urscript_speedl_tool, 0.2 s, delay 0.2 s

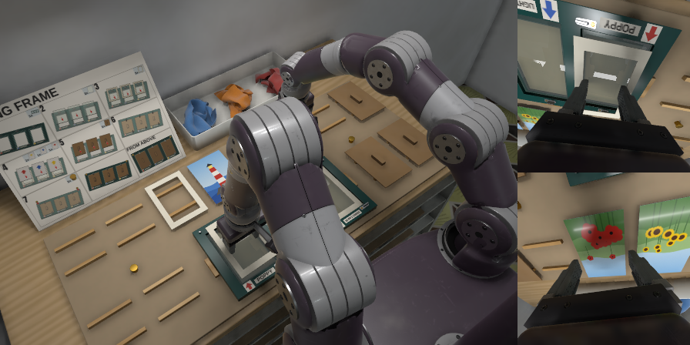R 75 781 794, -1 98 19, -81 11 -58, 86. L -53 796 453, -6 98 16, -81 4 -58, 55. Base. Camera 849, -1 78 63, 100 2 0

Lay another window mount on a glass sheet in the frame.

speedl(in_tool([0.000, 0.000, 0.000, 0.00, 0.00, 0.00]), a=5) # right
rq_move(23) # right
speedl(in_tool([0.007, 0.004, 0.028, 0.00, 0.00, 0.00]), a=5) # left
rq_move(88) # left
set_base([0.000, 0.000, 0.00])
